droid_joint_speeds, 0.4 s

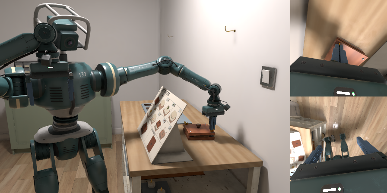R joints 107 32 -70 100 -69 115 -105, 397 -126 334, 0 0 -100, 0 -100 0, 110. L joints -45 113 3 58 -49 64 -44, 380 672 69, 1 0 -100, -21 -98 0, 2. Torso joints 367. Base. Camera 1178 -250 516, -83 51 -23, 53 85 0

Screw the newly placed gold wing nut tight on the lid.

[0.00, 0.00, 0.00, 0.00, 0.00, 0.00, 0.00, 0.00, -0.07, -0.11, 0.29, -0.01, -0.26, 0.10, -2.13, 1.00, 0.000, 0.000, 0.000, 0.000]
